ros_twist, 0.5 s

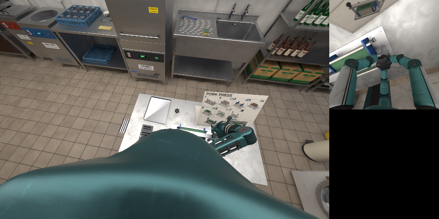R 348 -287 144, 0 0 -100, -82 -57 0, 35, tips 0 -26 153, 21 12 153, -22 13 153. Base. Camera 94 11 865, 47 8 -88, 17 -99 0

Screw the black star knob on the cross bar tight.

twist: {linear: {x: 0.000, y: -0.001, z: 0.001}, angular: {x: 0.00, y: 0.00, z: -1.49}}
gripper: {position: 0.016}
thumb: {thumb_x: 0.000, thumb_y: 0.021, thumb_z: -0.006}
index: {index_x: -0.019, index_y: -0.011, index_z: -0.010}
middle: {middle_x: 0.024, middle_y: -0.015, middle_z: -0.011}
cmd_vel: {linear: {x: 0.000, y: 0.000}, angular: {z: 0.000}}
